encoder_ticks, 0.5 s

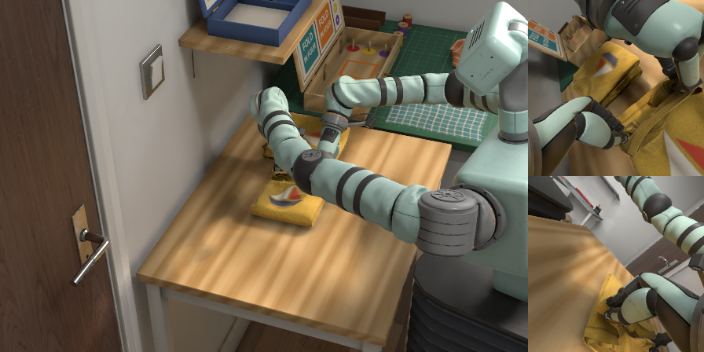R joints 62 46 -49 87 131 -75 -41, 507 -63 46, -4 26 -97, -15 95 26, 0, tips 11 32 105, 21 38 104, 4 41 106. L joints 93 13 -65 38 111 -83 -6, 619 -34 45, -10 29 -95, -31 90 31, 0, tips 12 -32 105, 16 -44 106, 4 -42 105. Torso joints 188. Base. Camera -280 1310 1268, 45 -65 -61, -82 -57 -1
2759,2566,1496,3042,3540,1195,1586,0,11,32,105,21,38,104,4,41,106,3104,2193,1303,2480,3306,1100,1980,0,12,-32,105,16,-44,106,4,-42,105,188,0,0,2048

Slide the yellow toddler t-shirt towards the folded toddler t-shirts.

2759,2567,1496,3042,3540,1195,1586,39,13,11,105,19,67,106,3,63,105,3104,2193,1303,2481,3306,1100,1980,38,12,-12,104,18,-67,105,4,-63,105,188,0,0,2048
